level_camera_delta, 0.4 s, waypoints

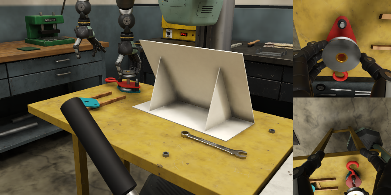R -309 261 1460, 0 100 0, 68 0 73, 72, tips 0 -46 145, 23 103 129, 0 44 147, -23 102 129. L -88 314 1307, 0 100 0, -68 0 -73, 68, tips 0 43 145, 23 -36 146, 0 -43 147, -23 -36 146. Base. Camera 1263, 0 32 95, 100 0 0

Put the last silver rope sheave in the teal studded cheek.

R500500500499500499500t500500500i500500500r500500500 L502508500500501500485t500486498i500507499m500507500r500507499 B500500500
